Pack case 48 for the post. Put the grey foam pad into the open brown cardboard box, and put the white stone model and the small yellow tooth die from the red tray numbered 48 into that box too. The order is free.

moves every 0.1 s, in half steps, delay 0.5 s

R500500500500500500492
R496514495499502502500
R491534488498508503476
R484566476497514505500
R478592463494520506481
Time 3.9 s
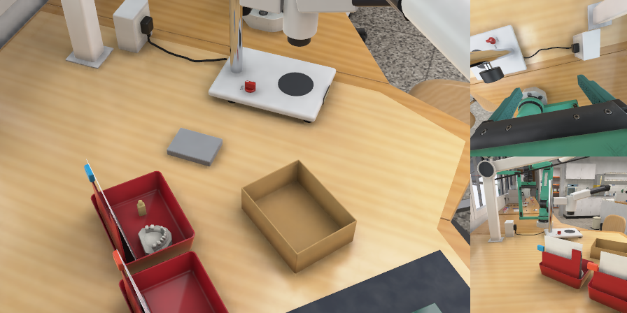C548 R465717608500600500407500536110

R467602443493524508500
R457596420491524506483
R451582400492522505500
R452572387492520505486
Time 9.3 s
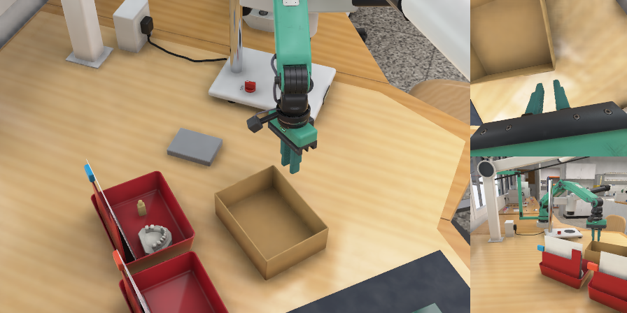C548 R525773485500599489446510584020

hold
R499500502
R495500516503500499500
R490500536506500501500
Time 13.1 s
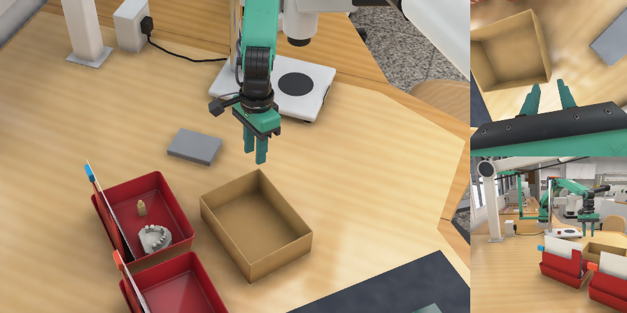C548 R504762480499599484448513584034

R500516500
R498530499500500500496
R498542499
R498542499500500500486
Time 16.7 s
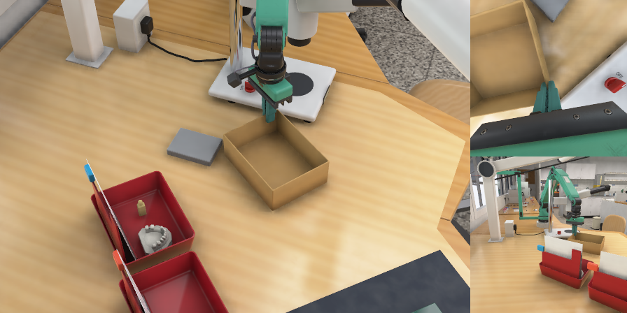C548 R514774525500600499447501585005

hold
hold
R500478500
R499456497500500500516
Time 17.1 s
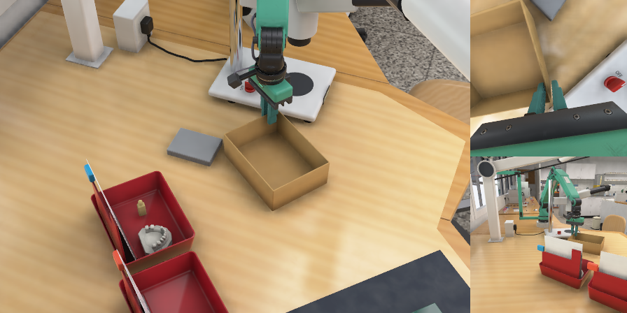C548 R514774525500600500447500585014

R493430489
R480420476500498500538
R456420457497496501500
R434430439497494501530
R412440430496494500500
R397450431495492501530
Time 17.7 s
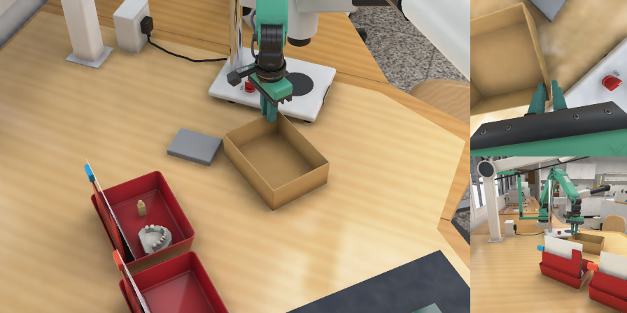C548 R514770525500600500447500585028

R386454440495494501500
R378458454495494501508
R372460472495494501500
R366464489495494504500
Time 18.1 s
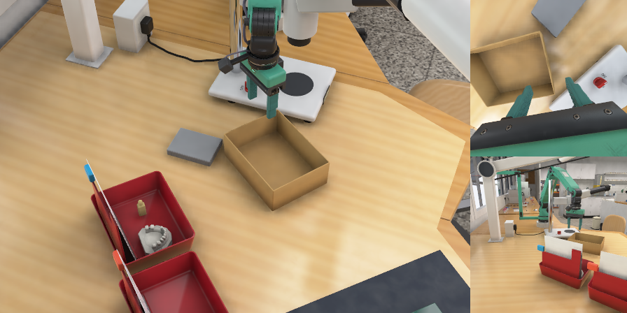C548 R506757517500600499445501584081

R363468506495494504500
R362478519495492504500
R365494530494490506500
R371514539494488506500
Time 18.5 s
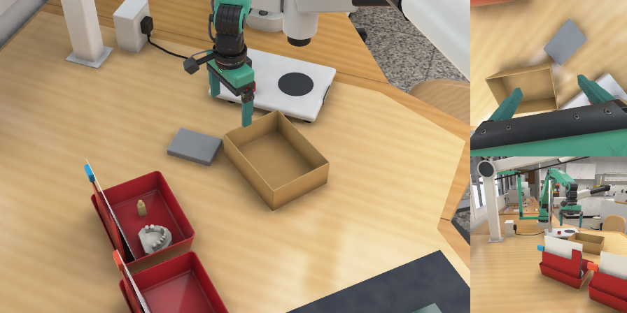C548 R487749507499600496442503581110

R388542546494484506500
R410566553496480507500
R440590557495474509500
R466604559495470509500
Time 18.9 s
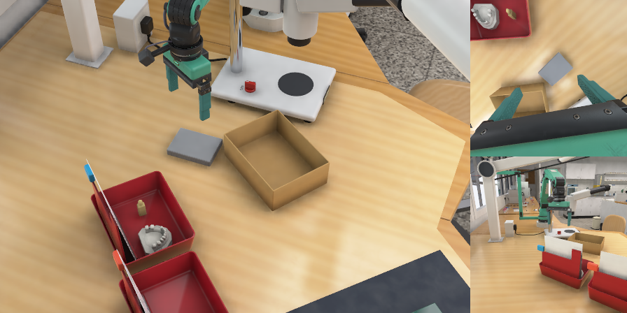C548 R464744508497600493439504579110

R497608563497466510500
R519602565498466508500
R528584554499472506500
R527564537500480504500
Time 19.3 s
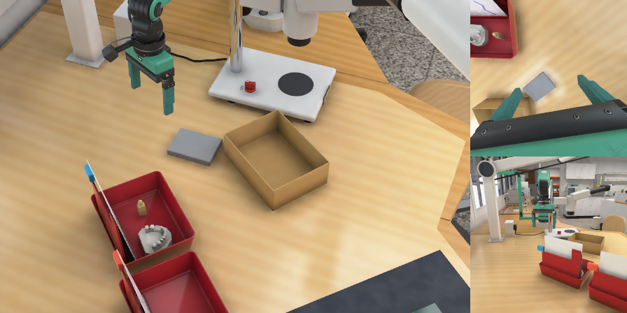C548 R446752516494599490431503572110

R517538518
R508518507499496502500
hold
hold
